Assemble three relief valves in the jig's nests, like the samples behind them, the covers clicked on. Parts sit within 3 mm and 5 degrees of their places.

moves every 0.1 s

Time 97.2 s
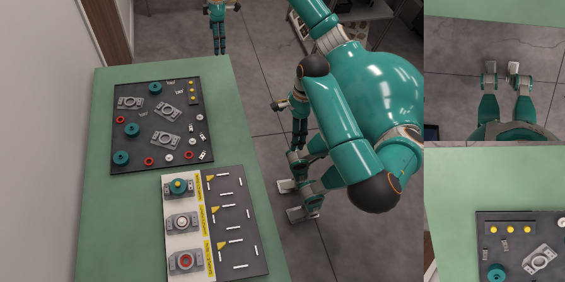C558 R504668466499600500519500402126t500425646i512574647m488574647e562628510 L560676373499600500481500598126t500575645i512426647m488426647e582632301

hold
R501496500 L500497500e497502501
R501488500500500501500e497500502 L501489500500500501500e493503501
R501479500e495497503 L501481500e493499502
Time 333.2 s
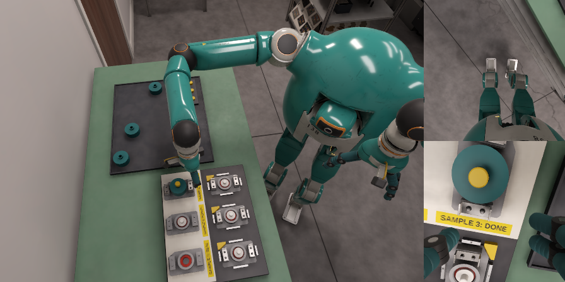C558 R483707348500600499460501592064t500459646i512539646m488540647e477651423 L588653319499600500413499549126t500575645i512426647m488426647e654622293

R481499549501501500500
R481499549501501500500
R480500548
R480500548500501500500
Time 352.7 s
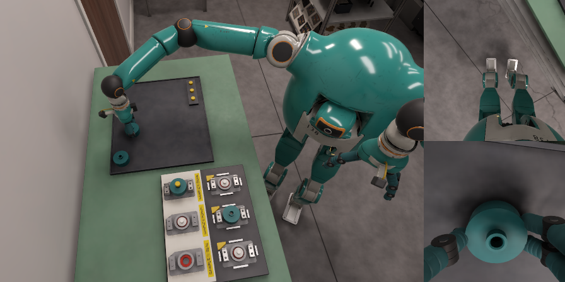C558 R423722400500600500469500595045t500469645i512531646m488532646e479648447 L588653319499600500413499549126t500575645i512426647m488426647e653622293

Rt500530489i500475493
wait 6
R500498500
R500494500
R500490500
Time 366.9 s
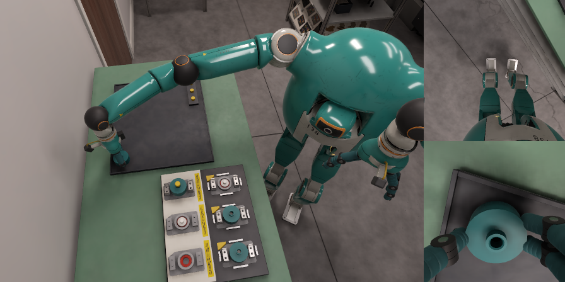C558 R418722368500600500451500587045t500469645i512531647m488532646e479657411 L588653319499600500413499549126t500575645i512426647m488426647e653622293

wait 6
R500497500
R500493500
R500488500
R501485500
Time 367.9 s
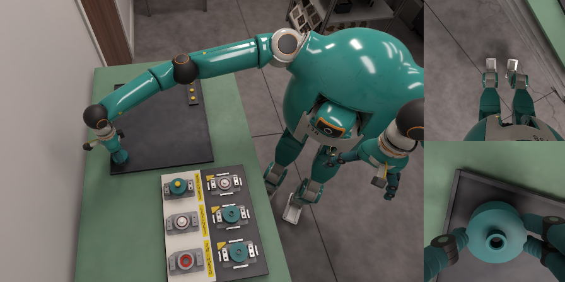C558 R418719368500600500451500587045t500469645i512531647m488532646e479655412 L588653319499600500413499549126t500575645i512426647m488426647e653622293

R500484500
R500484500
R500490500
hold
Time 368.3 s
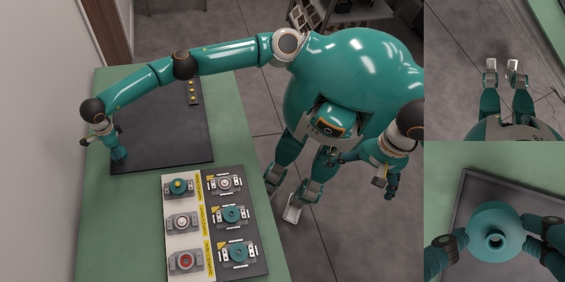C558 R418713368499600500451500587044t500470645i512530646m488531646e478652413 L588653319499600500413499549126t500575645i512426647m488426647e653622293

hold
hold
R507492498
R517484495
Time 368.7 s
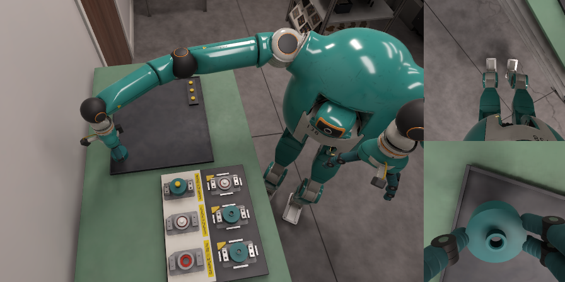C558 R420710368500600500451500587044t500470645i512531646m488531646e478652414 L588653319499600500413499549126t500575645i512426647m488426647e653622293

R529481492
R541484489
R547488488
R550490487
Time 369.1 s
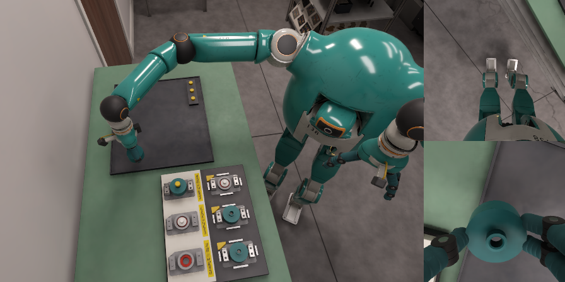C558 R438704363499600500451500587045t500469645i512531646m488531646e477647426 L588653319499600500413499549126t500575645i512426647m488426647e653622293

R550493486
R550495486500500500500
R550497486
R550499485
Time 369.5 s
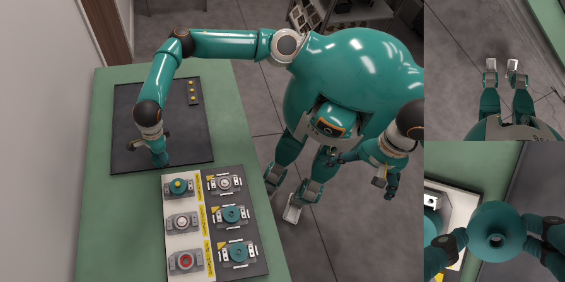C558 R461702357499600500451500587045t500469645i512531646m488531646e477646430 L588653319499600500413499549126t500575645i512426647m488426647e653622293

R550500485
R550501485
R550503485
R550505486
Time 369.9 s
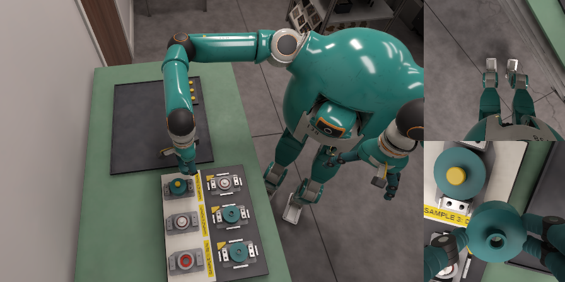C558 R484703350500600500451500587045t500469645i512531646m488531646e477647426 L588653319499600500413499549126t500575645i512426647m488426647e653622293

R550506486500499500500
R549508486
R545512487
R540515488
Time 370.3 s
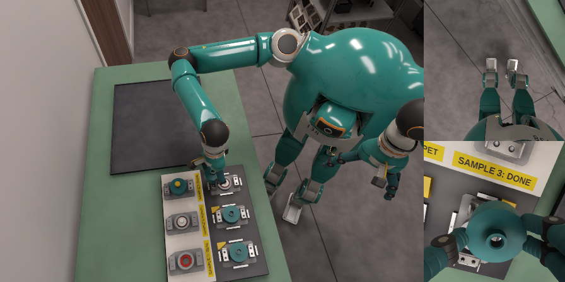C558 R505708345500600500451500587045t500469645i512531646m488531646e478653416 L588653319499600500413499549126t500575645i512426647m488426647e653622293

R529516491
R517514495
R508509498
hold
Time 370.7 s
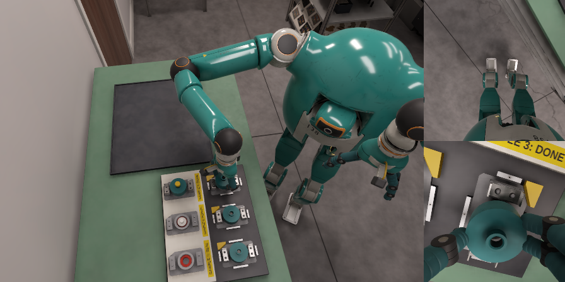C558 R512712343500600500451500587045t500469645i512531646m488531646e479657410 L588653319499600500413499549126t500575645i512426647m488426647e653622293

hold
hold
R502502501
R504504501
R504506500
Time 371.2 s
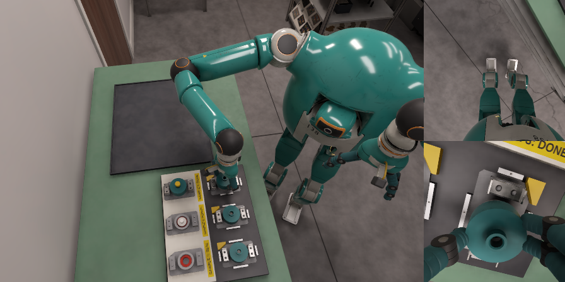C558 R513714343500600500450500587045t500469645i512531646m488531646e479658410 L588653319499600500413499549126t500575645i512426647m488426647e653622293

R501507500
R500507500
R500506500
R500505500
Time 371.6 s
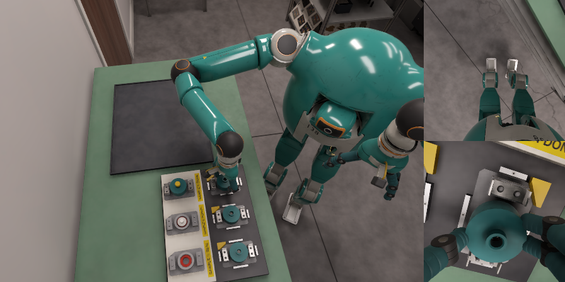C558 R513716343500600500450500587045t500469645i512531646m488531646e480659410 L588653319499600500413499549126t500575645i512426647m488426647e653622293

R500504500
R500503500
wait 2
R500505500
R500508500
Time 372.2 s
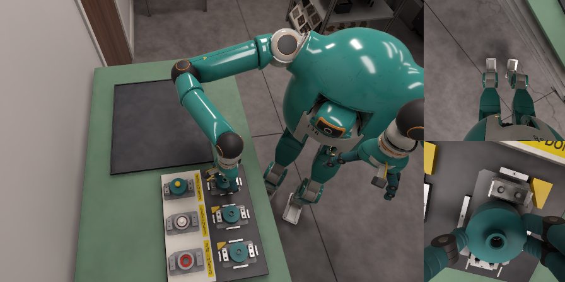C558 R513717343500600500450500587045t500470645i512531646m488532646e480660410 L588653319499600500413499549126t500575645i512426647m488426647e653622293

R500511501
R500513501
R500514500
R500515500
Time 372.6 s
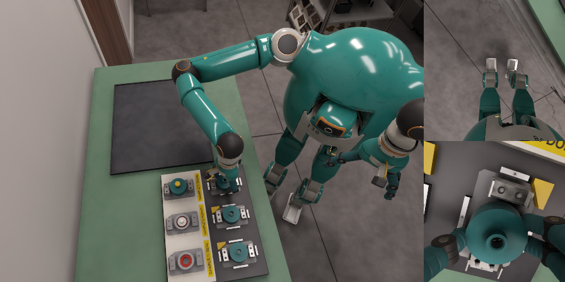C558 R513718343500600499450500587045t500470645i512531646m488532646e480660410 L588653319499600500413499549126t500575645i512426647m488426647e654622293

R499515501
R499514501
R499510501
R499505501
R500500501
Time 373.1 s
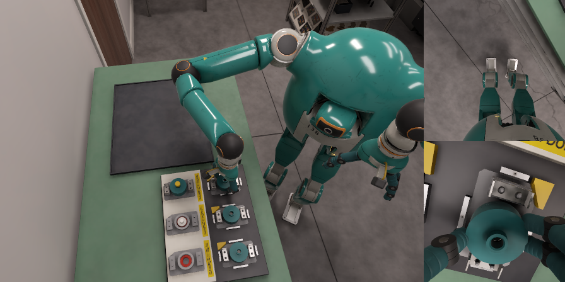C558 R513718343500600500450500587045t500470644i512531646m488532646e480660410 L588653319499600500413499549126t500575645i512426647m488426647e653623293

R500497501
R500497501
hold
hold
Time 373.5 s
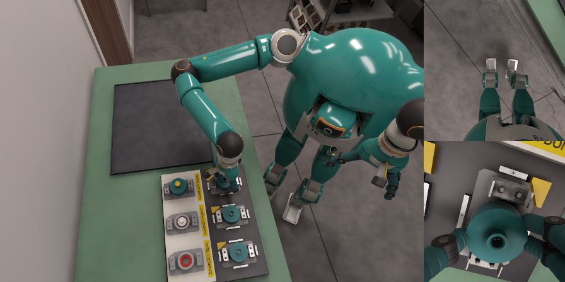C558 R513717343500600500450500587045t500470645i512532646m488532646e479660410 L588653319499600499413499549126t500575645i512426647m488426647e653622293

hold
R499501499t500522493i500481496m500481496
R500503500t500508498i500493499m500493499
R500503500t500499500i500501500m500501500
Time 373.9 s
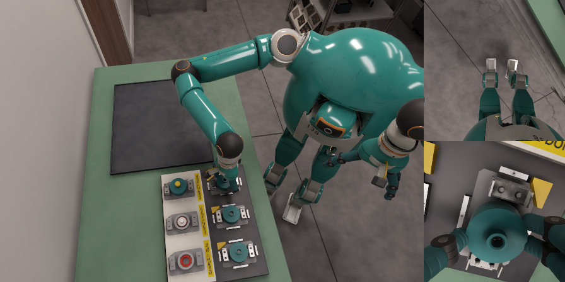C558 R513717343500600500450500587046t500469645i512532646m488533646e480660410 L588653319499600500413499549126t500575645i512426647m488426647e654622293

Rt500498500i500502500m500502500
Rt500498500i500503500m500503500
R500500500t500497500i500504500m500504500
Rt500493500i500506500m500506500
R500499500i500504500m500504500
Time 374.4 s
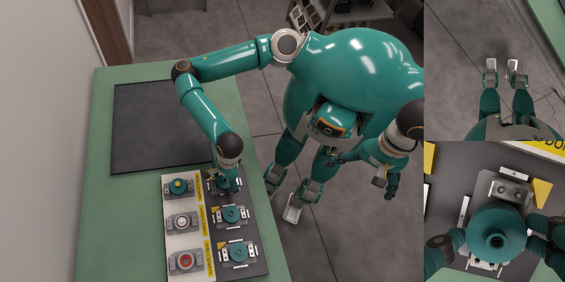C558 R513717343500600500450500587055t500464645i512536646m488537646e480660410 L588653319499600500413499549126t500575645i512426647m488426647e653622293

R500495500m500501500
R500490500
R500483500
R500477501
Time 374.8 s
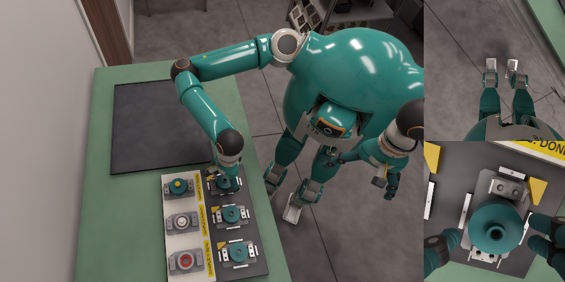C558 R513713343500600500450500587061t500460645i512539646m488539646e479658410 L588653319499600500413499549126t500575645i512426647m488426647e653622293

R500471500
R500470500
R500475500
R500483500
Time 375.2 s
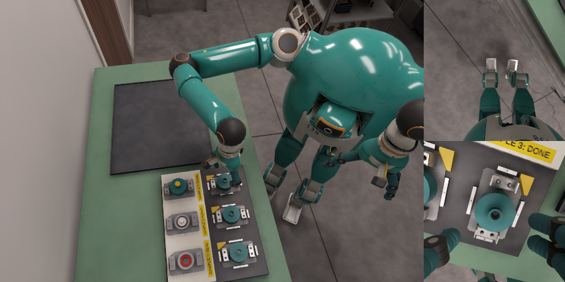C558 R513700343500600500450500587061t500460645i512539646m488538646e479652409 L588653319499600500413499549126t500575645i512426647m488426647e653622293

R500491500
hold
hold
hold
B502502499
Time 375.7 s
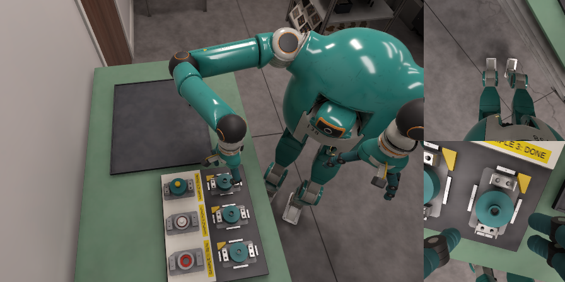C558 R513698343500600500450500587061t500460645i512539646m488538646e479651409 L588653319499600500413499549126t500575645i512426647m488426647e653622293

B506506495
B513512490
B520519486
B526524482
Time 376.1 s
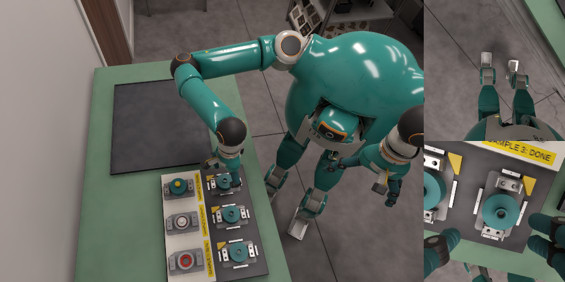C558 R513698340500600500453501588061t500460645i512539646m488538646e481651406 L587653313499600499414500552126t500575645i512426647m488426647e652622285

B530528479
B533531477
B535533475
B536533474
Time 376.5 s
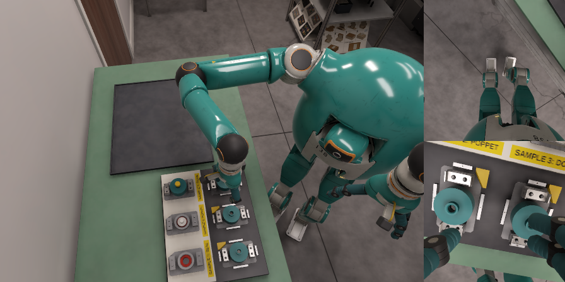C558 R513698327500600500459500591061t500460645i512539646m488538646e486651396 L585653296499600500418500557126t500575645i512426647m488426647e648622263

B535532475
B532529478
B527525481
B522521484
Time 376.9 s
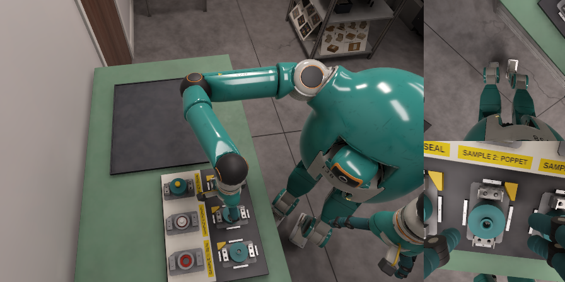C558 R512698315500600500466500594061t500460645i512539646m488538646e489651386 L581653278499600500422499563126t500575645i512426647m488426647e642622242

B516515488
B509509493
hold
hold
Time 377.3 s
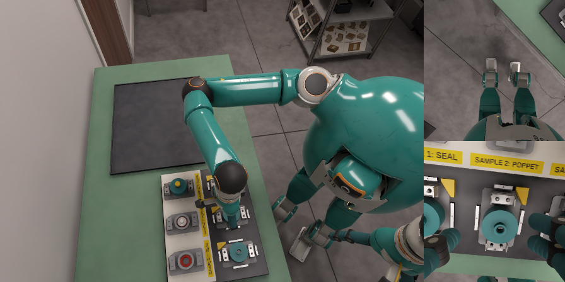C558 R511698311500600500468500595061t500460645i512539646m488538646e491651383 L580653273499600500424499565126t500575645i512426647m488426647e640622235

hold
hold
hold
hold
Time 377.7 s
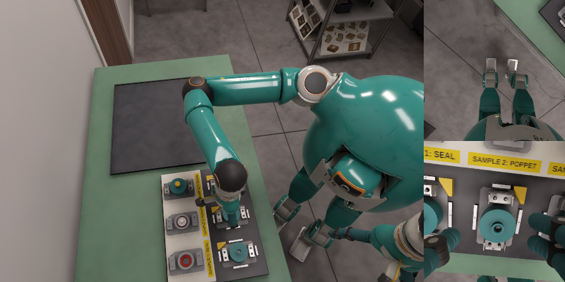C558 R511698312500600500468500595061t500460645i512539646m488538646e490651383 L580653274499600500424499565126t500575645i512426647m488426647e640622236

hold
R498500511500501500500t500502500i500498500m500498500
R495501524500503500500t500510500i500490500m500490500
R492501536500504500500t500512500i500488500m500488500
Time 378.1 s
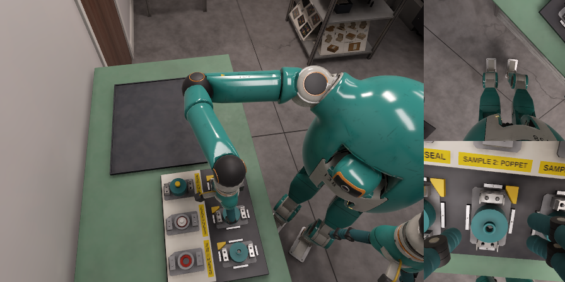C558 R510698317500600500470500595057t500463645i512536646m488536647e490650389 L580653273499600500424499565126t500575645i512426647m488426647e640622236

R490501545500505500500t500512500i500488500m500488500
R490501549500506500500t500511500i500489500m500488500
R490502550500506500500t500502500i500498500m500498500
R490502550500505500500t500511497i500491498m500491498
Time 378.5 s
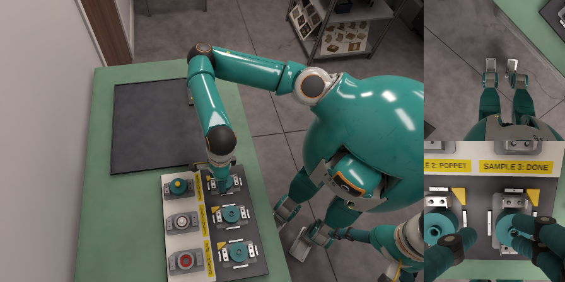C558 R505699338500600499478501598030t500476645i512523646m488523647e495641412 L580653274499600500424499565126t500575645i512426647m488426647e640622236

R490502551501505499500t500504500i500496500m500497500
R489502551501506499500t500509498i500493499m500492498
R489502550500506500500t500498502i500500501m500500501
R490502550500506500500t500505499i500496499m500495499
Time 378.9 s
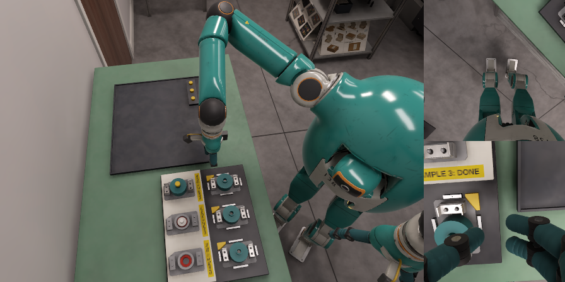C558 R500700360500600499487500599018t500482644i512518646m488517645e510620432 L580653274499600500424499565126t500575645i512426647m488426647e640622236

R490502550501506499500t500514495i500489497m500489497e542457520
R489502550500506499500t500498501i500501501m500502501e539467514
R489502550500506500500e536473511
R489502551500506500500
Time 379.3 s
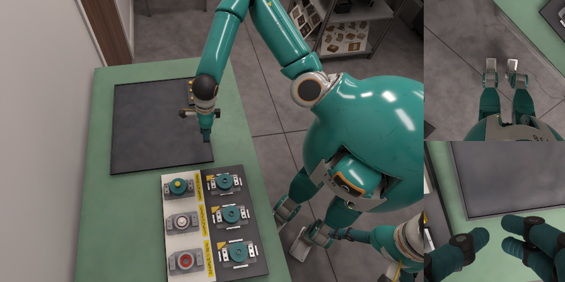C558 R495701382500600500496500600015t500484644i512516646m488516646e528604438 L580653274499600500424499565126t500575645i512426647m488426647e640622236

R490503550500506500500
R489503550501505500500m500501500
R489503550501505500500
R489504550500506500500
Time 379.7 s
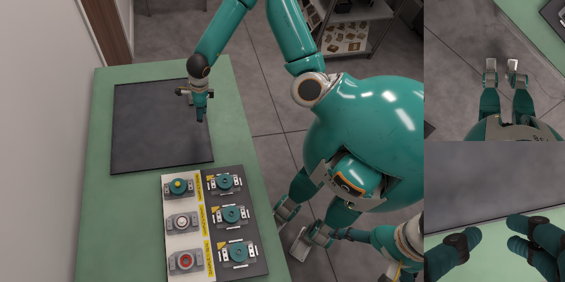C558 R490702405500600500505500600022t500480645i512519647m488519647e538599441 L580653274499600500424499565126t500575645i512426647m488426647e640622236

R490504550500506500500
R490504549500506500500
R489505549500506500500
R489506550501506500500e502508508
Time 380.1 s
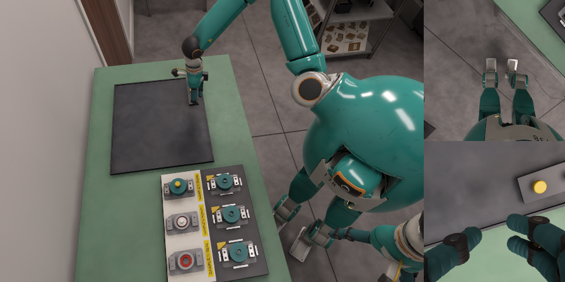C558 R485704427500600499514501599022t500480645i512519647m488519647e542599444 L580653274499600500424499565126t500575645i512426647m488426647e640622236

R489506549501506500500
R489507549500506500500
R490508549500506500500
R490510545500506500500
